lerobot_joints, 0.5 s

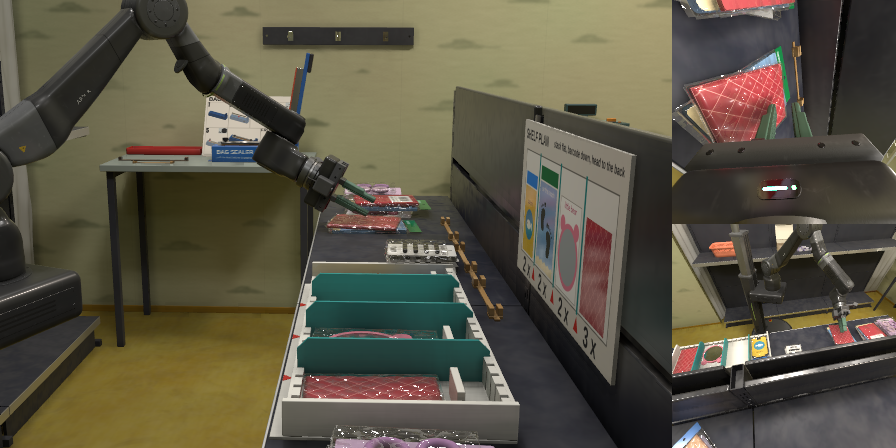R joints 33 57 63 96 -38 16, 604 -506 47, 21 -87 -45, 10 -44 89, 21. Torso joints 479. Base. Camera -819 -1061 342, 89 39 -22, 40 -92 0
{"j1.pos": 32.8, "j2.pos": 57.0, "j3.pos": 63.5, "j4.pos": 95.7, "j5.pos": -38.2, "j6.pos": 16.3, "grip.pos": 19, "t1.pos": 478.6, "forward.pos": 0.0, "left.pos": 0.0, "turn_left.pos": 0.0}

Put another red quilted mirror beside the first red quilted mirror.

{"j1.pos": 32.6, "j2.pos": 57.3, "j3.pos": 64.0, "j4.pos": 94.7, "j5.pos": -38.3, "j6.pos": 17.7, "grip.pos": 19, "t1.pos": 478.6, "forward.pos": 0.1, "left.pos": -0.1, "turn_left.pos": 0.0}
